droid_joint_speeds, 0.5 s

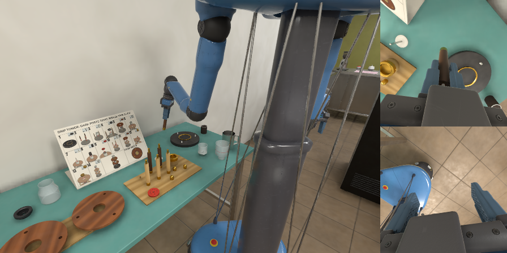R joints 47 -6 113 0 -107 -47, 295 -446 174, 0 0 -100, 0 -100 0, 94. L joints 23 11 100 -9 -105 47, 475 416 215, 5 18 -98, 95 -31 -1, 19. Torso joints 759. Base. Camera -678 364 662, 91 -8 -41, -8 -100 1

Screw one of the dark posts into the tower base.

[0.00, 0.00, 0.00, 0.00, 0.00, 0.00, 0.00, -0.26, 0.49, -0.86, 0.16, 0.22, 0.31, 0.99, 0.000, 0.000, 0.000, 0.000]
